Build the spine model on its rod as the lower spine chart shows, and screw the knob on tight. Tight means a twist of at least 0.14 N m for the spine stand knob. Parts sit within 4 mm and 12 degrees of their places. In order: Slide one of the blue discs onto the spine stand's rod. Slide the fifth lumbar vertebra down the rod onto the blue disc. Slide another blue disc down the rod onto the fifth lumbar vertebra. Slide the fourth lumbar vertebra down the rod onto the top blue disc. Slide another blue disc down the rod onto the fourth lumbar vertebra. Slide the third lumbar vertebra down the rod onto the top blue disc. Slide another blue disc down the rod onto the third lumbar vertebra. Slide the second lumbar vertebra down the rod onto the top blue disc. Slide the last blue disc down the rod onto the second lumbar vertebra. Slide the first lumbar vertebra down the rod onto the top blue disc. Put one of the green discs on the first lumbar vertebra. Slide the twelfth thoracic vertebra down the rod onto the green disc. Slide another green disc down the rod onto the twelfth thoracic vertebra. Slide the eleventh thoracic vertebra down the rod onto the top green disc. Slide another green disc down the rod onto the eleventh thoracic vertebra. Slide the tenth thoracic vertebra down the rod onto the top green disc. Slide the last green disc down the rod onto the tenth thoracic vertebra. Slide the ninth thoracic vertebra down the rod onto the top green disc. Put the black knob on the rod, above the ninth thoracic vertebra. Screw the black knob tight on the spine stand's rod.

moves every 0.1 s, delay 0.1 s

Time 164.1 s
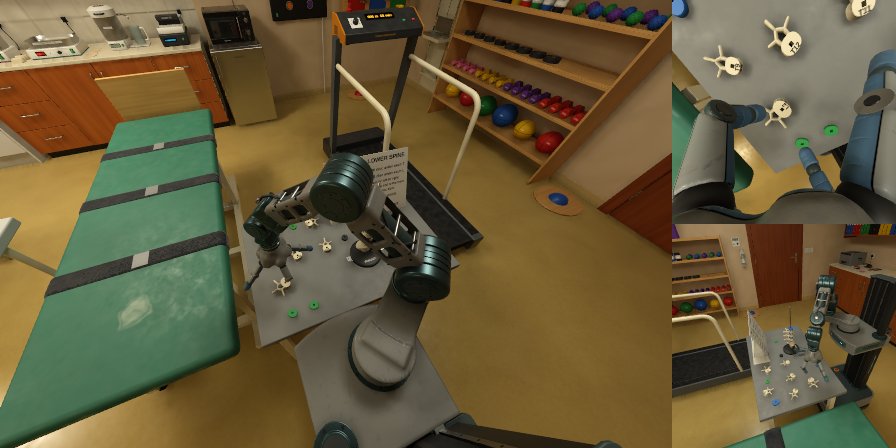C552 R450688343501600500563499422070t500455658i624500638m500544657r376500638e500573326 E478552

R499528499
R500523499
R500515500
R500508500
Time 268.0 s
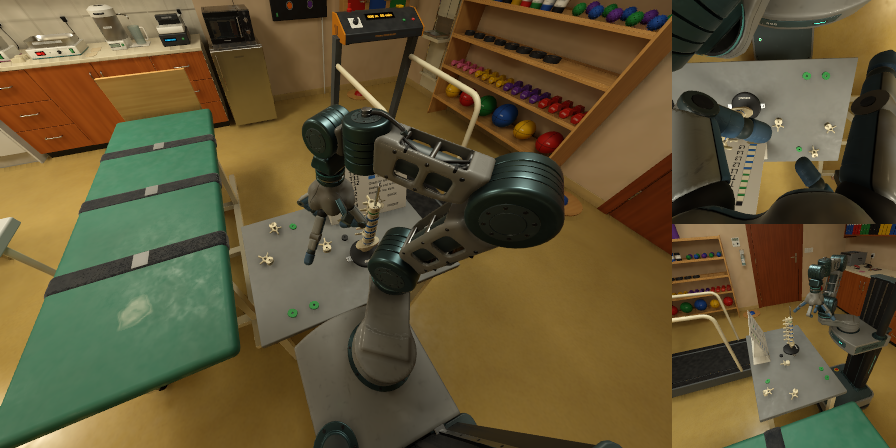C552 R495621338501600501413500549044t500469628i624500638m500531628r376500638e556555302 E478552

R483541479499519501500
R484543480499519501500e489494516
R486545483499519501500e483488518
R488546485499519501500e475487515
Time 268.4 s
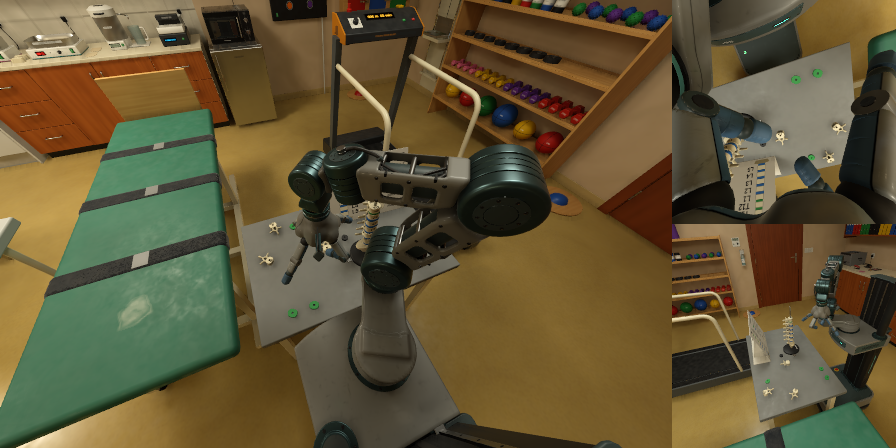C552 R487639330501600501430500571043t500469628i624500638m500531628r376500638e551552309 E478552

R489547487499519501500e470490512
R490548489500519501500e465493510
R493549491500519501500e462498507
R493549492499519502500e459504505
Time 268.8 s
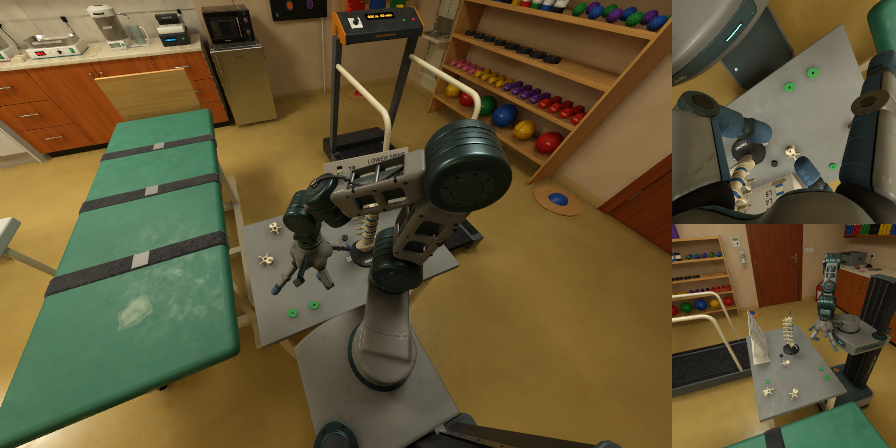C552 R483658326501600501452500588043t500469628i624500638m500531628r376500638e536549313 E478552

R495550492499519502500e459511502
R495549493499519502500e462517501
R496550493499520501500e462522502
R498550493499520501500e461525504
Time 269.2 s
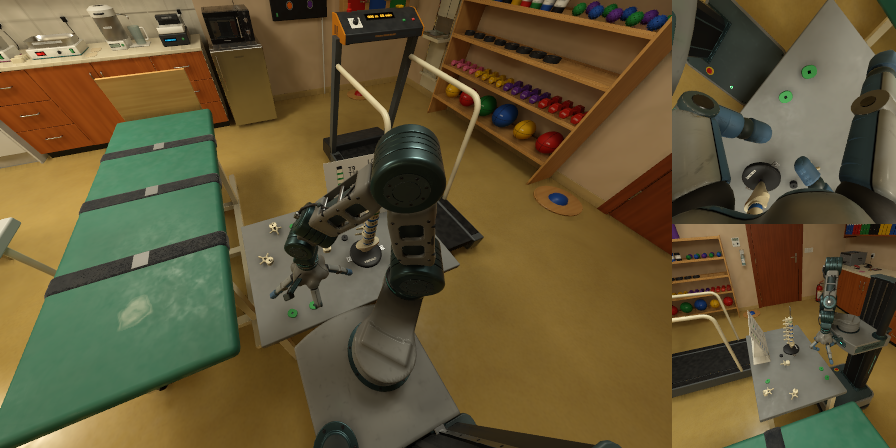C552 R480682323501600500481500598043t500469628i624500638m500531628r376500638e518556315 E478552

R498550495500517501500e460527504
R499550497500512501500
R500546499500507501500
R500539499
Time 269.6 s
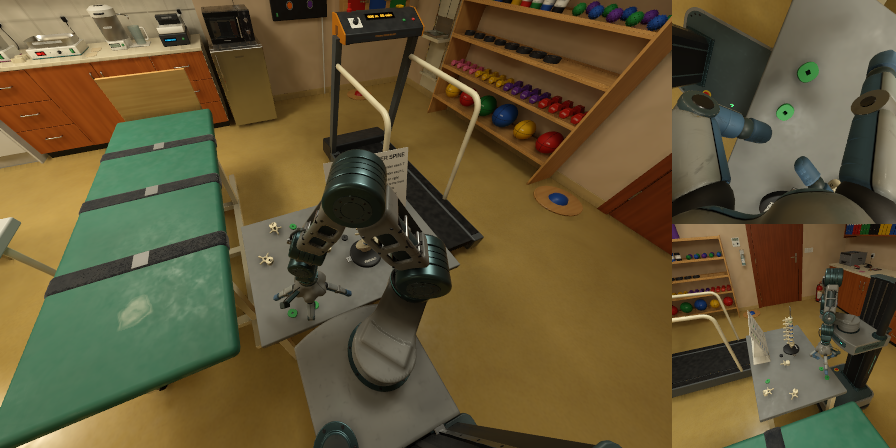C552 R479702322501600501499499600043t500469628i624500638m500531628r376500638e501568317 E478552

R500528499
R500517499
R501508500
R501503500
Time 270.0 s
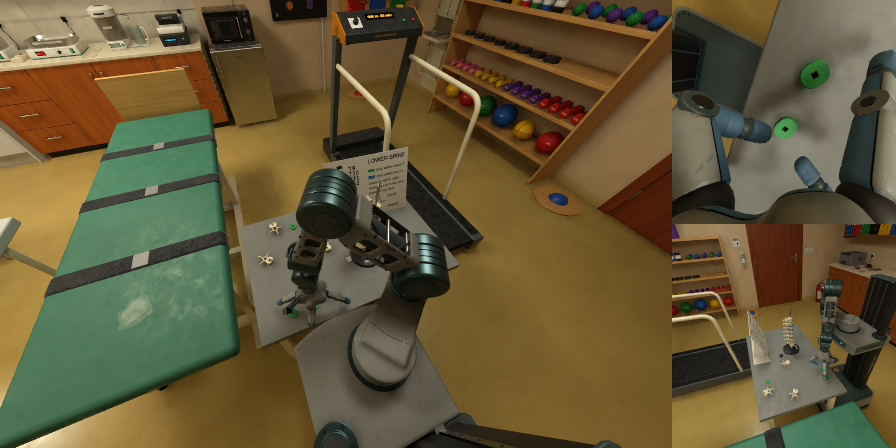C552 R479710321501600500500500600043t500469628i624500638m500531628r376500638e495575318 E478552

hold
hold
R500502500
R500505500
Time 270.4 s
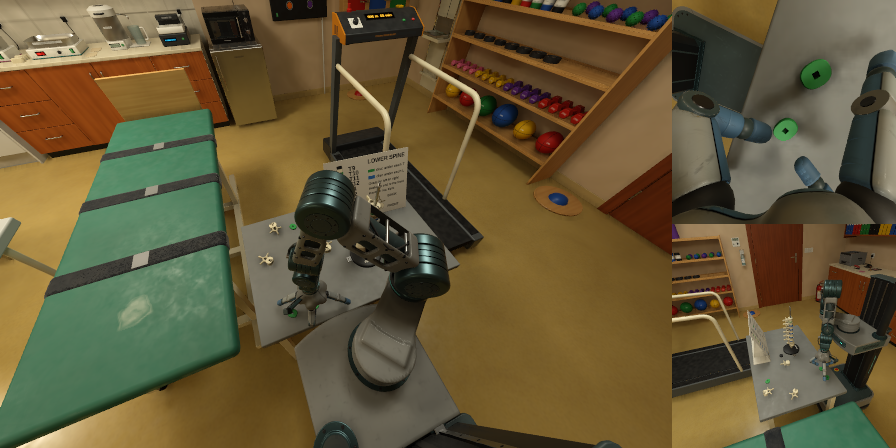C552 R479711321500600500500500600043t500469628i624500638m500531628r376500638e495575318 E478552

R499508501500499501500
R499510501500498501500
R499511501500498500500
R499511500
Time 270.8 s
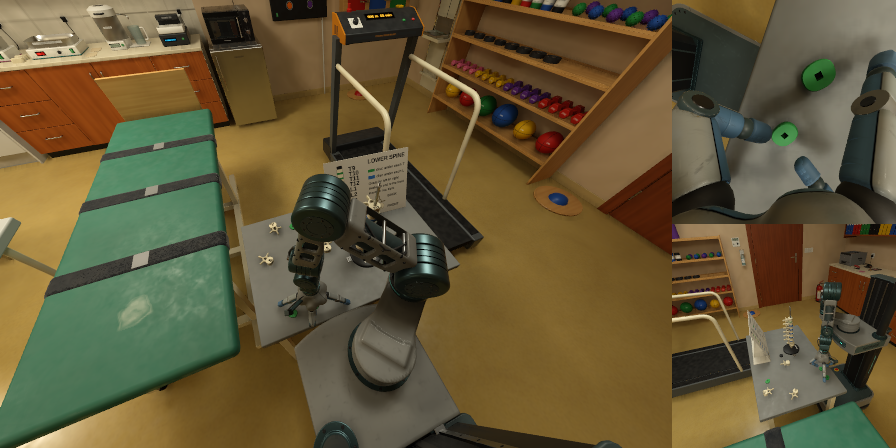C552 R479715322500600500498500600043t500469628i624500638m500531628r376500638e492579319 E478552

R499509500500499500500
R500505500
R499503500
R499504499
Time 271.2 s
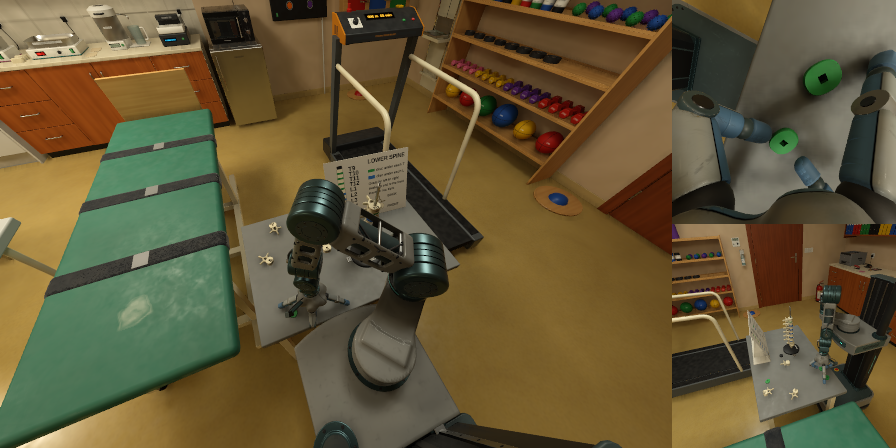C552 R478717322500600500497500600043t500469628i624500638m500531628r376500638e490581319 E478552

R500505499i501500499
R500505499i501500499r500500501
R500506499i501500499
R501507500
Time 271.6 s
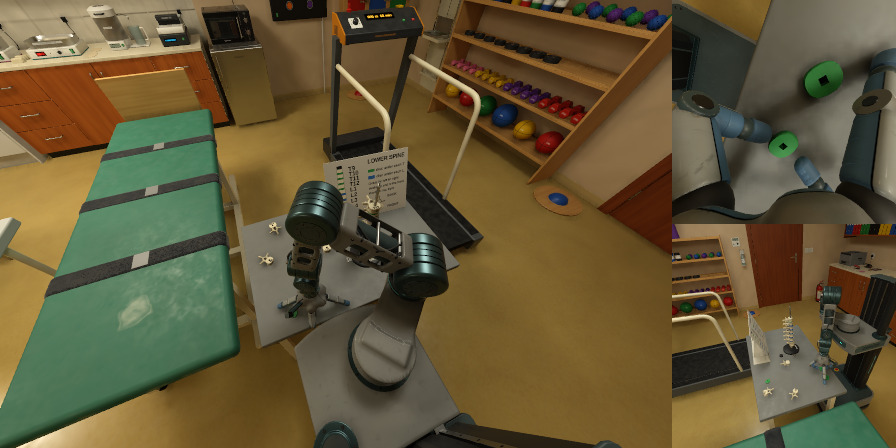C552 R478718322500600500497500600043t500469628i626500636m500531628r373500635e489582319 E478552

Rr504500504
Ri498500502r503500503
Rr503500503
Ri497500503r504500504
Ri496500504
hold
Ri495500505r505500505
Rt500505500i496500504m500495500r504500504
Ri497500503r503500503
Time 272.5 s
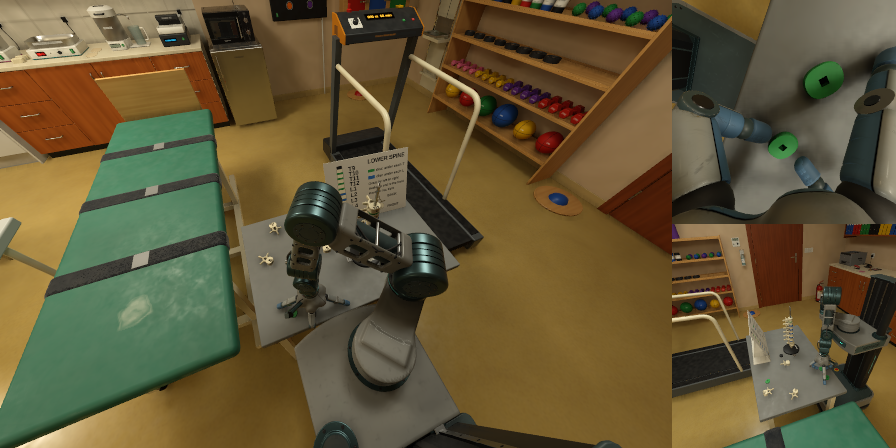C552 R478719322500600500497500600041t500470628i627500635m500530628r373500635e489582320 E478552

Rt500505500m500495500
Rt500505500m500495500
Rt500505500m500495500
Rt500505500m500495500r503500503
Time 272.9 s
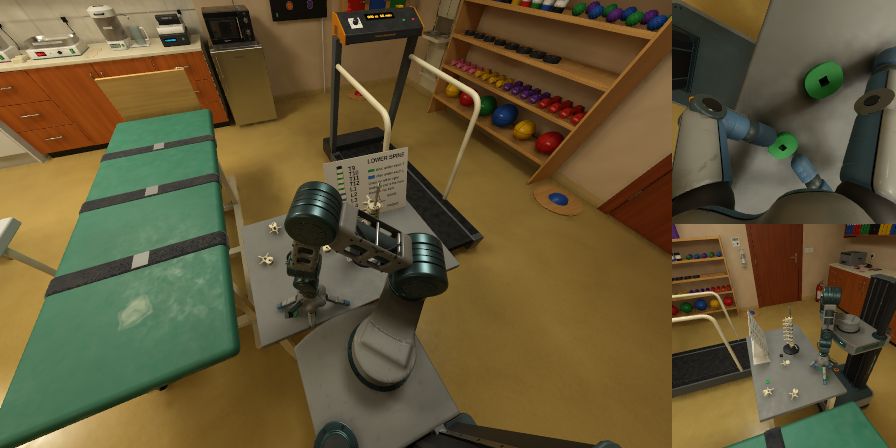C552 R478719322500600500497500600026t500478628i627500635m500523628r373500635e489582320 E478552

Rt500505500m500495500
Rt500505500m500495500
Rt500501499m500499499
Rt500501497i494500506m500497497r506500506
Ri493500507r507500507
Rt500503498m500496497
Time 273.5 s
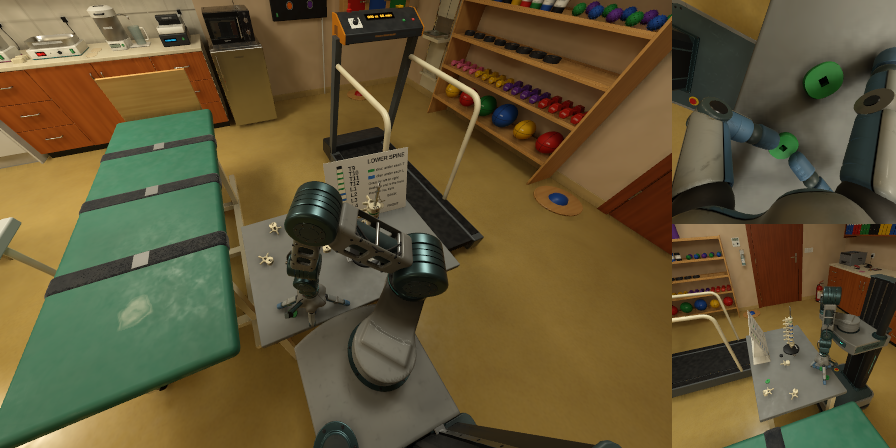C552 R478718322500600500497500600021t500481627i626500636m500520627r373500635e489582320 E478552

hold
hold
Rt500502499m500497498
Ri493500507
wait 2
R502503500
R502500500
R502497500
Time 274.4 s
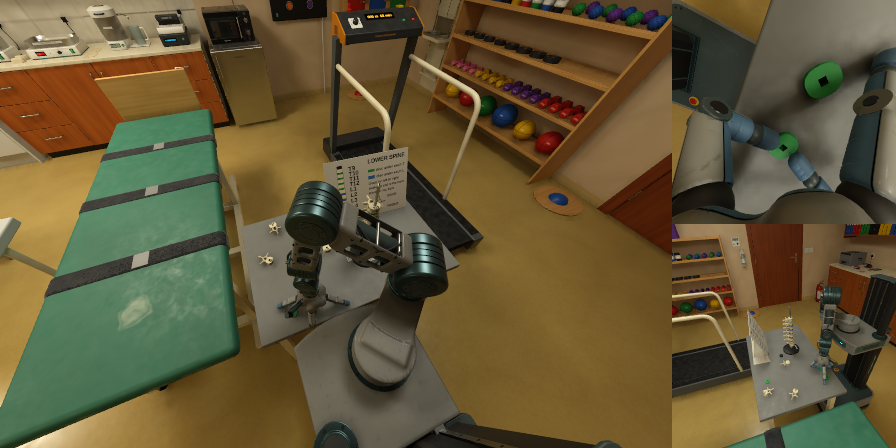C552 R478718322500600500497500600021t500481627i625500637m500520627r374500637e490582319 E478552

R502494500i493500507r507500507
R501492500i493500506r507500506
R500491500i492500506r508500506
R500490499i493500506r507500505
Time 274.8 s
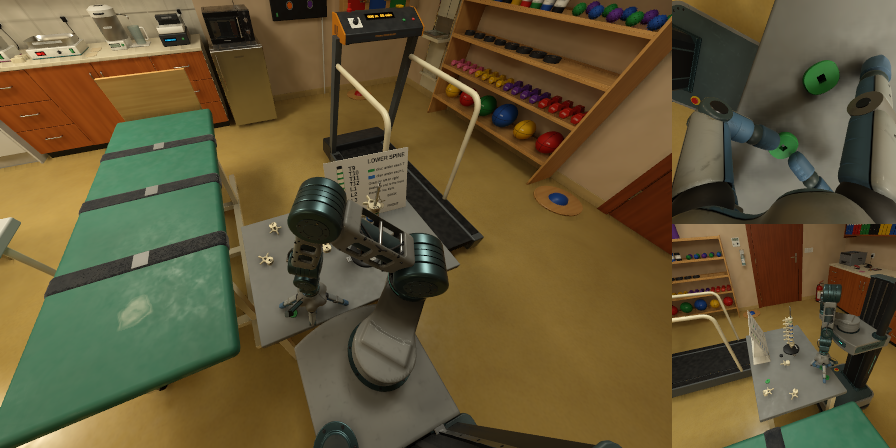C552 R478715322500600500497500600021t500481627i617500644m500520627r383500644e492579319 E478552

R500490499i493500505r507500505
R500491500i493500505r507500505
R500492500i496500502r507500505
R501495500i497500502r506500504
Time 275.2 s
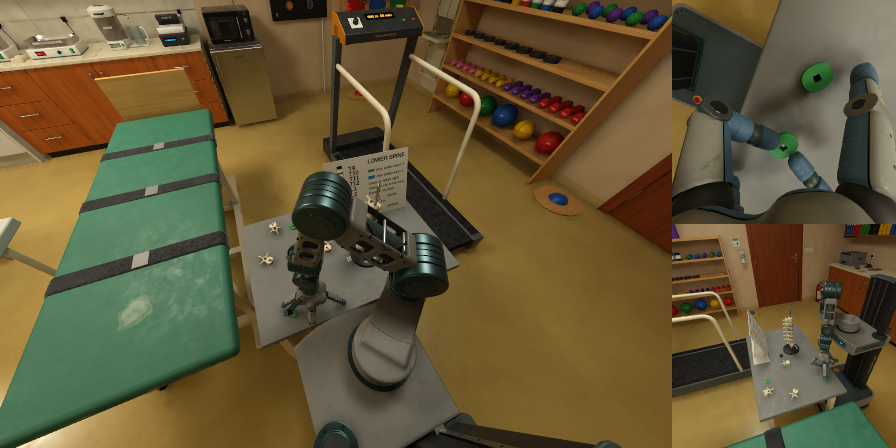C552 R478711321500600500497500600021t500481627i609500650m500520627r391500650e494575319 E478552

Ri497500502
R500500500i496500503
Ri497500501
Ri500500499
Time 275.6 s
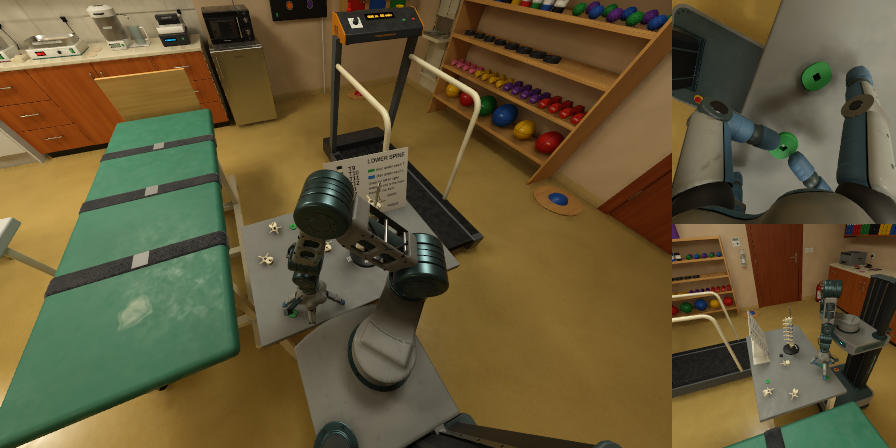C552 R479710321500600500497500600021t500481627i606500652m500520627r395500652e494575318 E478552

R500498500
R500493500i497500502
R500486500
R500477500
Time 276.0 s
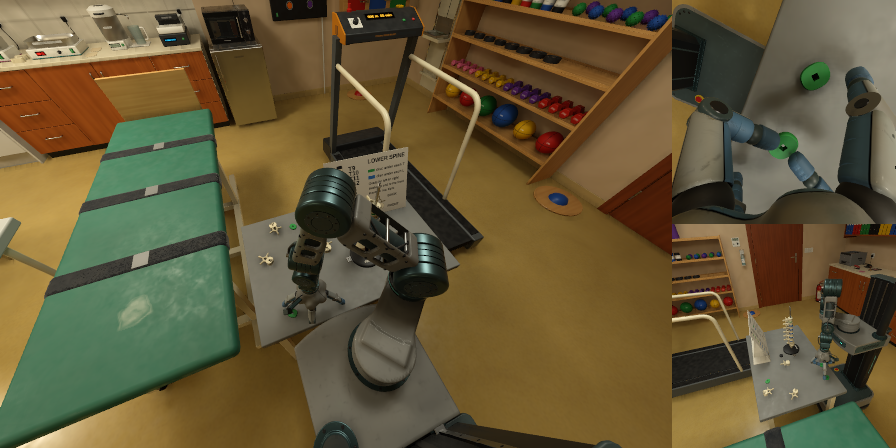C552 R479706321500600500497500600021t500481627i603500653m500520627r395500652e496572318 E478552

R501468500
R501459501
R502452501i501500499
R502448502
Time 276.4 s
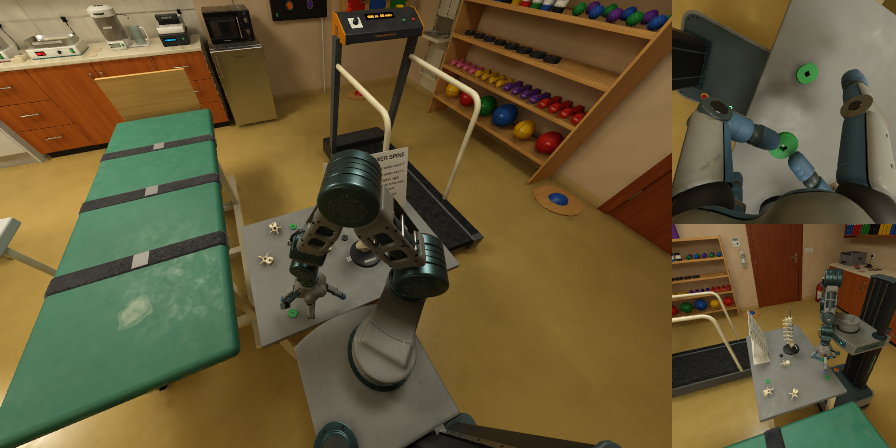C552 R479691322499600500497500600021t500481627i602500654m500520627r395500652e510560316 E478552

R502447503
R502448503i499500500
R502448504499499499500
R503448506499497499500
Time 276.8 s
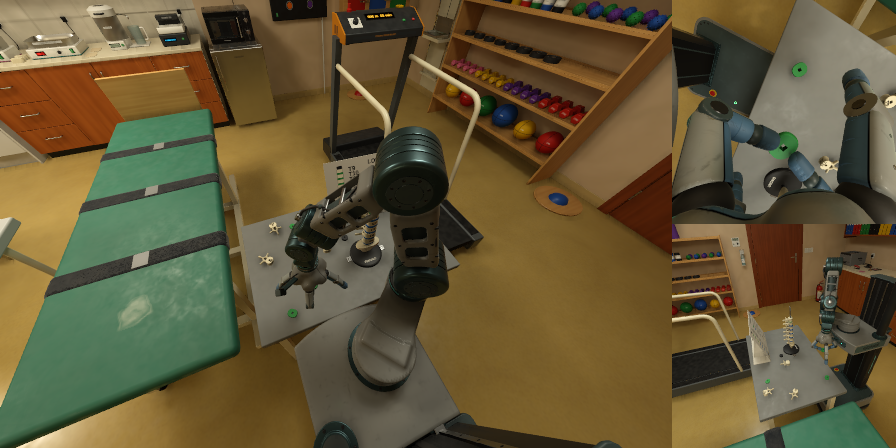C552 R480669323499600500496500600021t500481627i602500653m500520627r395500652e530551313 E478552

R505448508500496499500
R507448509500496499500
R508448510500496499500
R509448510500496499500
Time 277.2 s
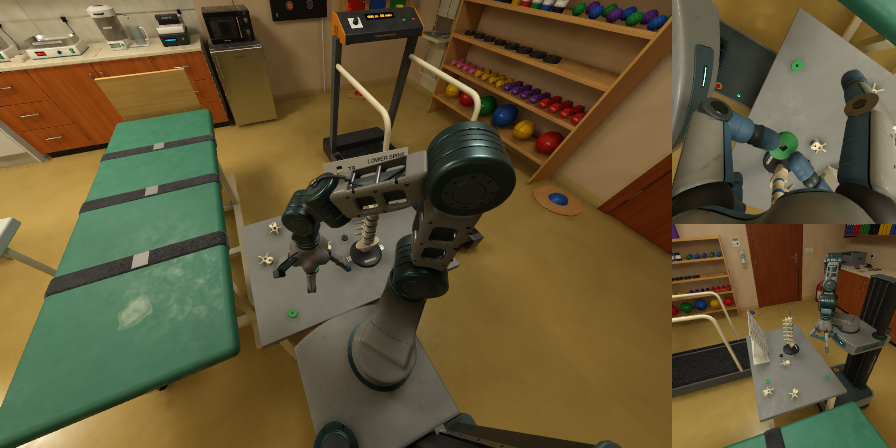C552 R483647326499600500490500600020t500481627i602500653m500520627r395500652e546549309 E478552

R511448511500496499500
R513449513500495499500m500497499
R515451517500495499500
R517454520500496499500
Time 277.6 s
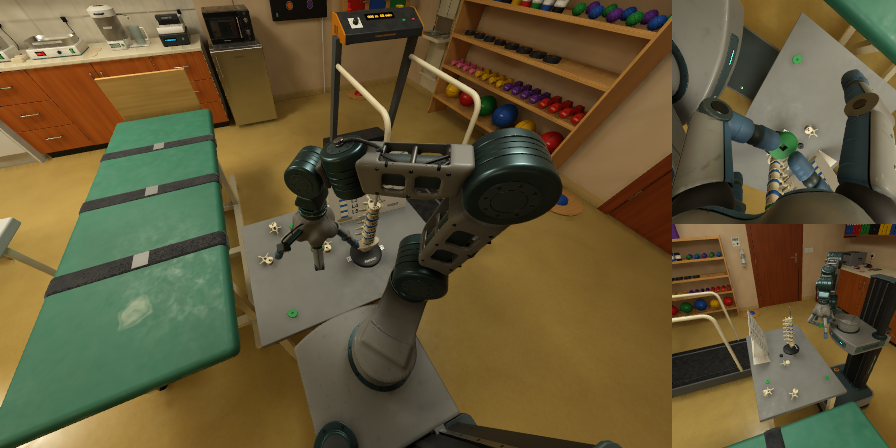C552 R489623333499600500483500598020t500481627i602500653m500519627r395500652e555550305 E478552

R521457523500496499500t500502499
R525461526500496499500
R529466529500495499500
R531471533500495499500
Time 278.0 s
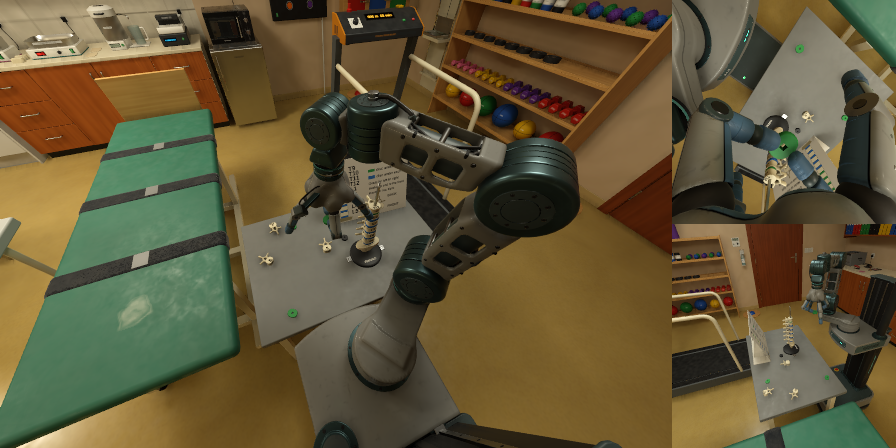C552 R500608343499600500476500597020t500481627i602500653m500520628r395500652e558550301 E478552

R533477536500496499500
R534481538500496499500
R535485539500496500500
R536489539500495500500
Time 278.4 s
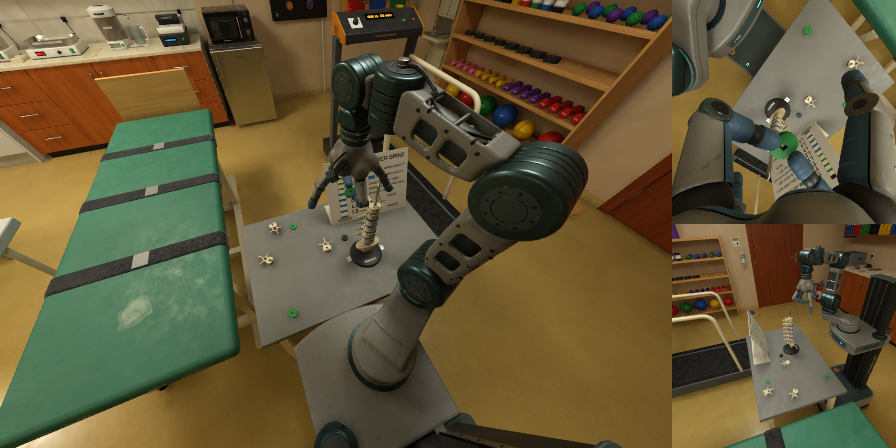C552 R513601357500600500471500596020t500481627i602500653m500520628r395500652e556550300 E478552

R537496539500496499500
R537504540500497499500
R534514537501498500500
R527524531
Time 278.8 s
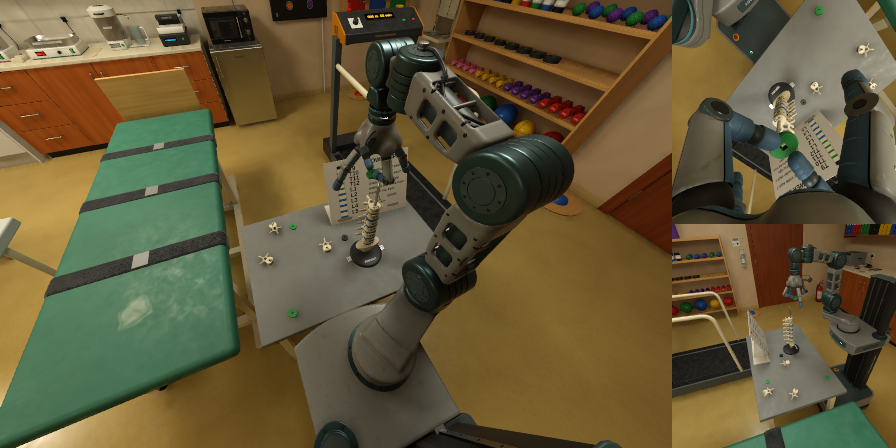C552 R527603372500600499466501594020t500481627i602500653m500520628r395500652e553549306 E478552

R518530521m500496497
R510529512
R505523505
R502515501
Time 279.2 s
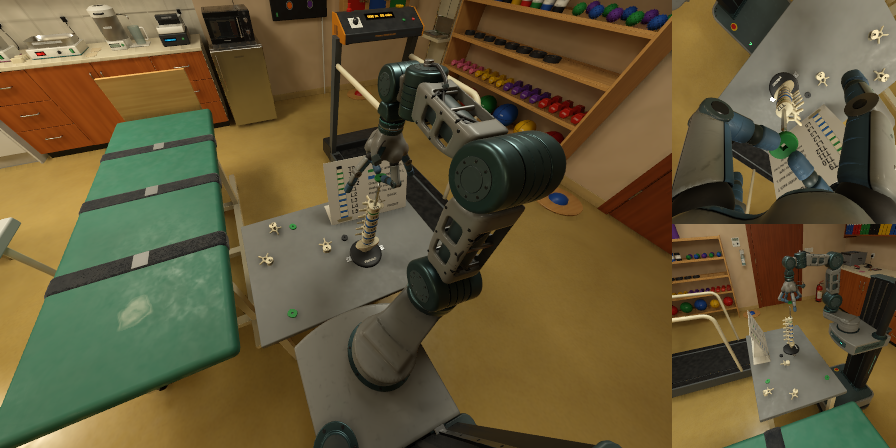C552 R533614378500600500466500594020t500481627i602500653m500519628r395500652e554550309 E478552

R500507500
R500503500
hold
R500501500
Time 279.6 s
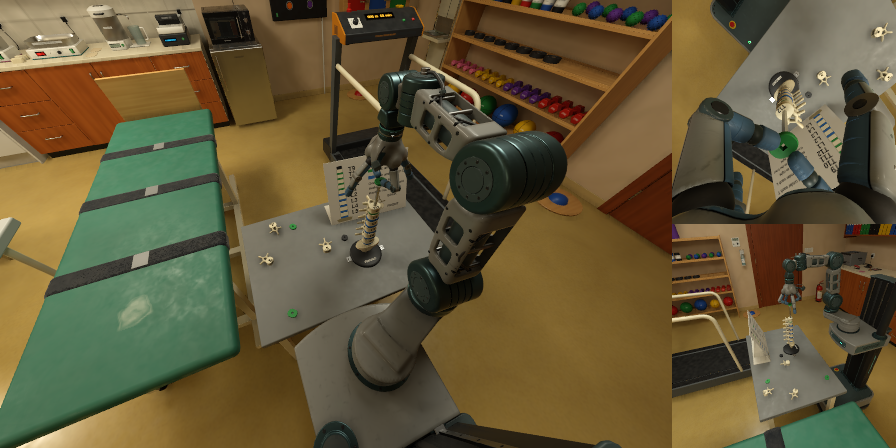C552 R533616378500600500466500594020t500481627i602500653m500519627r395500652e554550309 E478552

hold
hold
R499501500500496499500
R498501501500492499500
R498500501500494500500
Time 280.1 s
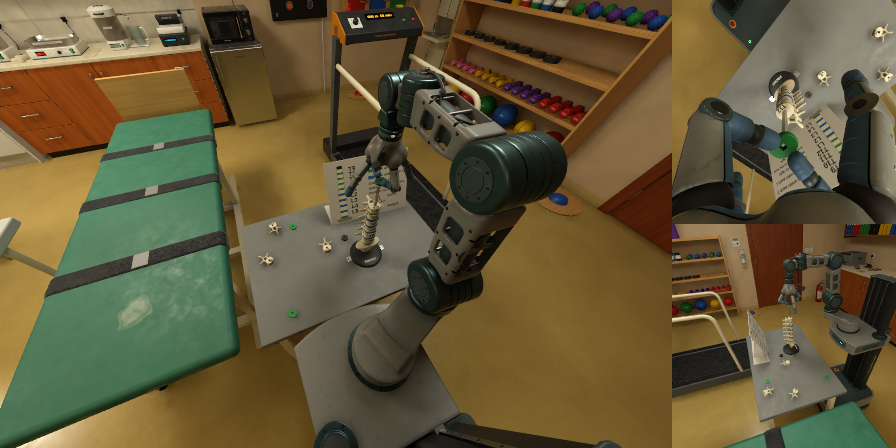C552 R533616378500600500463500593020t500481627i602500653m500519627r395500652e554550309 E478552

hold
R501500500
R500502500
hold
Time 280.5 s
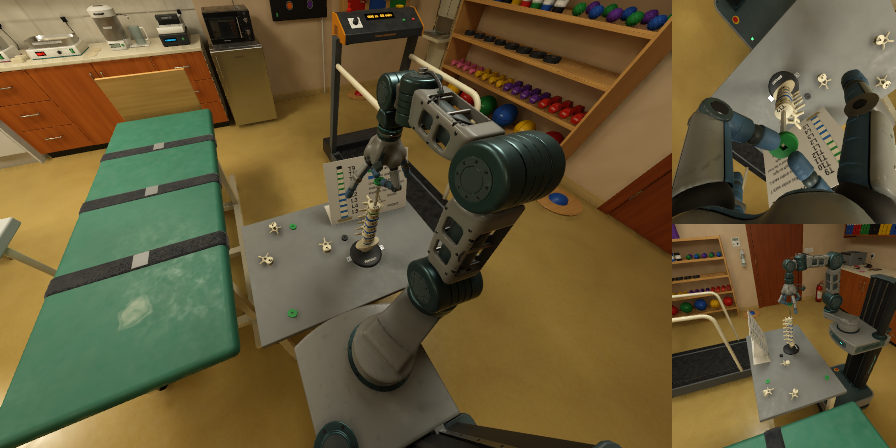C552 R532616378500600500459500591020t500481627i602500653m500519627r395500652e554550309 E478552

R500502500
hold
R500502500
hold
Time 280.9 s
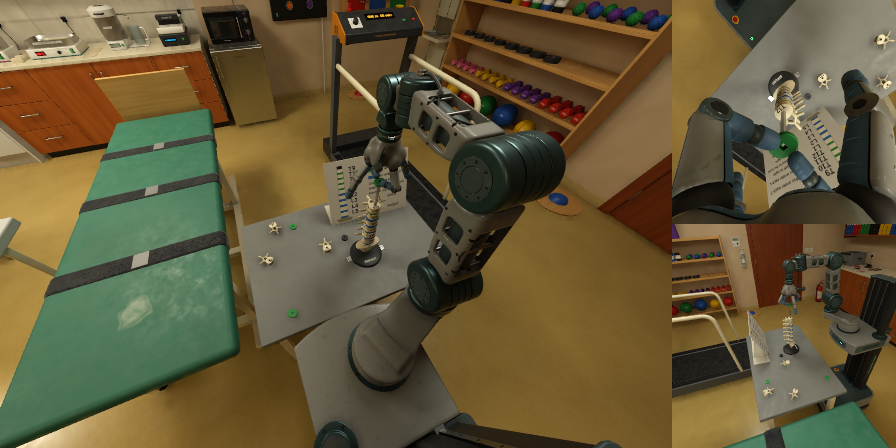C552 R532617378500600500459500591020t500481627i602500653m500519627r395500652e554550309 E478552

R500501500
R500501500
R500502500
R500502500
